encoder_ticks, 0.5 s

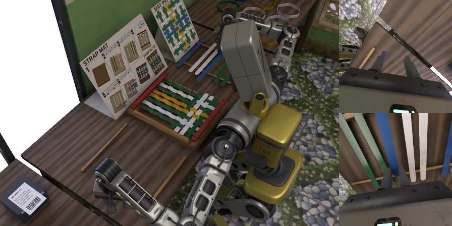R joints 91 82 -81 103 -88 100 -70, 384 -429 57, 0 0 -100, 100 2 0, 18. L joints 110 105 -85 104 91 -115 -62, 257 537 106, 0 -1 -100, 88 48 0, 50. Torso joints 236. Base. Camera -202 878 1206, 38 -53 -76, -82 -58 0
3086,2977,1129,3217,1052,3186,1254,18,3303,3238,1082,3230,3087,736,1346,50,236,0,0,2048

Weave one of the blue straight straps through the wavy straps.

3074,2983,1141,3344,1077,3180,1377,14,3303,3238,1082,3230,3087,736,1346,50,236,0,0,2048
